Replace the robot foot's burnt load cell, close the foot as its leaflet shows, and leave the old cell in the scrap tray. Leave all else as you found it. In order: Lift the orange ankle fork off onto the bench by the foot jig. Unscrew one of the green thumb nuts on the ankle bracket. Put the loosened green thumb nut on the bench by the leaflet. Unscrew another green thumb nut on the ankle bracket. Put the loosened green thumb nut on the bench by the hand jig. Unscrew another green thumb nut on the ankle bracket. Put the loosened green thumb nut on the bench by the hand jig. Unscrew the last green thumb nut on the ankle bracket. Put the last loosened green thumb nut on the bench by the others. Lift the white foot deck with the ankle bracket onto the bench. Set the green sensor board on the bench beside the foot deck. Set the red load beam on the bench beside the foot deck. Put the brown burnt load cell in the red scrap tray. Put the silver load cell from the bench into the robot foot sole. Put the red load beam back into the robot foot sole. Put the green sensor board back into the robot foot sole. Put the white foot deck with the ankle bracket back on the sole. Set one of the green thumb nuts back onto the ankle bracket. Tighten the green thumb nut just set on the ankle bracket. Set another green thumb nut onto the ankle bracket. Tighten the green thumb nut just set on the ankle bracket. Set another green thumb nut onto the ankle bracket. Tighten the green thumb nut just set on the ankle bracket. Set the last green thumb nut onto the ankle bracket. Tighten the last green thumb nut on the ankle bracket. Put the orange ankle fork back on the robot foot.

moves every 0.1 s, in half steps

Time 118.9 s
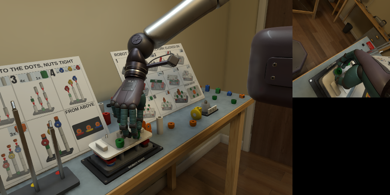C519 R491563371501600501455501411029t515525624i524569626m506569625r490541562l478539556e573464408

R502498498498642502500r500500502l500500502
R502498494500638502500r500500502
R502496496500636502500l501500501
R500494500502640504500r500499501l501500501e313358398
R500492508504646504500r500499501
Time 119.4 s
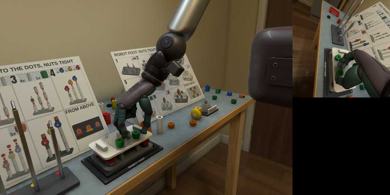C519 R491563369501600497401501486029t515525624i524568626m507568625r490541565l479540558e557435397

R504494514506648500500
R508496518508646498500l500499501
R508500512506644496500m499501500e369494413
R510498506506642496500e389506421
R510500502504644496500e409514435
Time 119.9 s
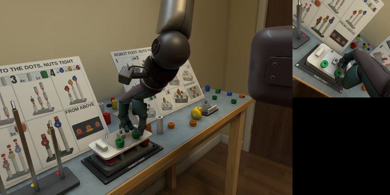C519 R490563372499600498436500576029t515525624i524568626m506569625r490540566l478539560e528429380

R508500498502648496500e425522449
R506500494500652496500e442532469
R506500492500654496500
R504500492500656498500t501501501
R504500490498656498500
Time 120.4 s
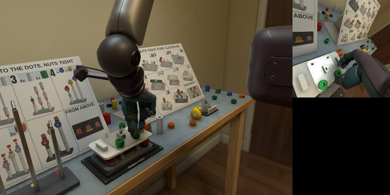C519 R491563372499600501534500594029t515525624i524568626m506569625r490540566l478539560e517435374

R504498492498656498500
R502498492496656498500
R502500494498656498500
R500502496498656500500
R500506498498652500500
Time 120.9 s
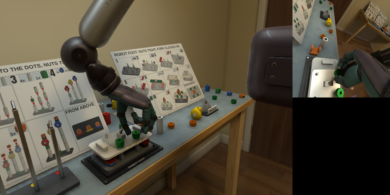C519 R492563371500600501599500514028t515525625i524568626m506569625r490540566l478539560e518444381

R500508500498638500500
R500510500498610500500
R498506500498570500500
hold
hold
